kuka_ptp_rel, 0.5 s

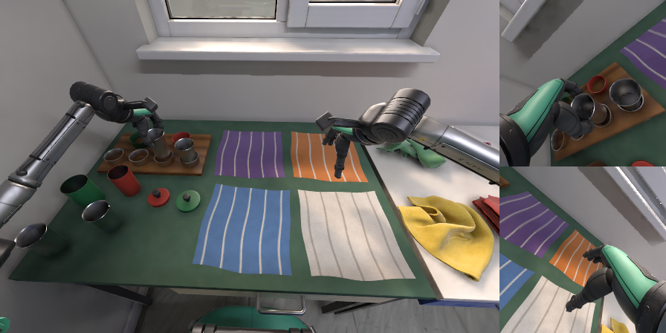R joints 57 60 -54 123 -136 79 -125, 495 -199 943, 0 0 -100, 100 0 0, 96, tips 15 -12 123, 21 106 124, 4 106 125, -13 107 122, -28 104 102. L joints 41 46 -24 92 42 -72 18, 598 329 905, 0 0 -100, -100 0 0, 51, tips 15 -14 124, 23 -80 125, 7 -79 125, -10 -43 56, -22 -42 51. Torso joints 259. Base. Camera 130 3 1309, 66 3 -75, 4 -100 0

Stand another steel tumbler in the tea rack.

R: PTP_REL {A1 0.02, A2 -0.05, A3 -0.02, A4 -0.06, A5 -0.01, A6 0.01, A7 -0.02}
L: PTP_REL {A1 -0.78, A2 -0.17, A3 -0.14, A4 -0.50, A5 -0.36, A6 1.14, A7 -0.11}
L: GRIP(35.7)
